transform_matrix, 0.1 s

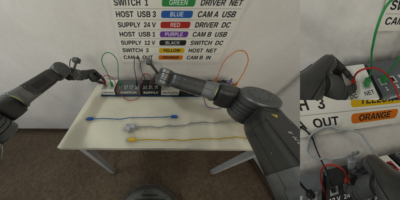R 713 -8 85, 36 52 -77, 84 -54 3, 0, tips 15 37 124, 16 59 125, 6 44 65, -10 42 58, -22 41 52. L 718 309 88, 7 -63 -77, -100 -8 -2, 1, tips 15 -35 124, 16 -57 126, 7 -44 66, -10 -42 58, -21 -41 52. Base. Head 0 35. Camera 166 2 466, 71 0 -70, 0 -100 0
right matrix: 0.402 0.843 0.357 0.713 0.661 -0.537 0.523 -0.008 0.633 0.026 -0.774 0.085; gripper: 0.000; thumb: 0.015 0.037 0.124; index: 0.016 0.059 0.125; middle: 0.006 0.044 0.065; ring: -0.010 0.042 0.058; little: -0.022 0.041 0.052
left matrix: 0.046 -0.997 0.067 0.718 -0.769 -0.078 -0.635 0.309 0.638 -0.023 -0.770 0.088; gripper: 0.001; thumb: 0.015 -0.035 0.124; index: 0.016 -0.057 0.126; middle: 0.007 -0.044 0.066; ring: -0.010 -0.042 0.058; little: -0.021 -0.041 0.052
base: 0.000 0.000 0.000
head: 0.002 0.611

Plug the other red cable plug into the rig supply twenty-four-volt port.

right matrix: 0.403 0.843 0.356 0.713 0.662 -0.537 0.523 -0.007 0.632 0.025 -0.774 0.082; thumb: 0.016 0.042 0.122; index: 0.017 0.054 0.124; ring: -0.010 0.042 0.059; little: -0.021 0.041 0.052
left matrix: 0.046 -0.997 0.066 0.718 -0.769 -0.078 -0.635 0.309 0.638 -0.022 -0.770 0.084; gripper: 0.000; thumb: 0.016 -0.041 0.122; index: 0.017 -0.051 0.124; middle: 0.007 -0.044 0.065; ring: -0.010 -0.043 0.057
